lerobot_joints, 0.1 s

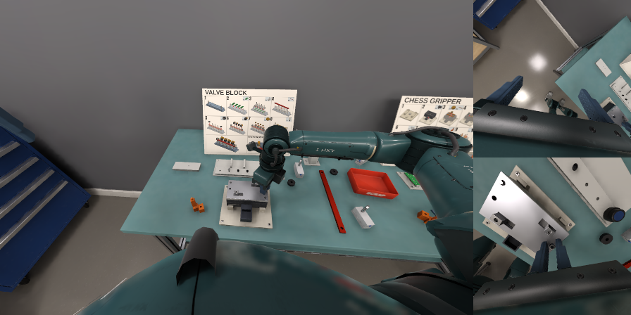R joints 73 46 -88 115 -105 86 -152, 395 -164 938, 0 0 -100, 66 -75 0, 15. L joints -2 119 17 111 -69 81 -134, 403 400 1209, 24 8 -97, 34 -94 0, 110. Torso joints 464. Base. Head -10 45. Camera 109 -14 1395, 70 -12 -71, -17 -98 0
{"right_j1.pos": 73.4, "right_j2.pos": 45.7, "right_j3.pos": -88.3, "right_j4.pos": 114.7, "right_j5.pos": -104.9, "right_j6.pos": 85.6, "right_j7.pos": -151.9, "right_grip.pos": 14, "left_j1.pos": -2.5, "left_j2.pos": 118.6, "left_j3.pos": 16.6, "left_j4.pos": 110.6, "left_j5.pos": -69.2, "left_j6.pos": 81.1, "left_j7.pos": -133.5, "left_grip.pos": 100, "t1.pos": 464.2, "forward.pos": 0.0, "left.pos": 0.0, "turn_left.pos": 0.0, "pan.pos": -10.1, "tilt.pos": 45.0}

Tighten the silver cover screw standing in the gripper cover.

{"right_j1.pos": 73.0, "right_j2.pos": 45.6, "right_j3.pos": -87.9, "right_j4.pos": 114.7, "right_j5.pos": -105.1, "right_j6.pos": 85.8, "right_j7.pos": -148.2, "right_grip.pos": 2, "left_j1.pos": -2.5, "left_j2.pos": 118.6, "left_j3.pos": 16.7, "left_j4.pos": 110.6, "left_j5.pos": -69.2, "left_j6.pos": 81.1, "left_j7.pos": -133.5, "left_grip.pos": 100, "t1.pos": 464.2, "forward.pos": 0.0, "left.pos": 0.0, "turn_left.pos": 0.0, "pan.pos": -10.0, "tilt.pos": 45.0}
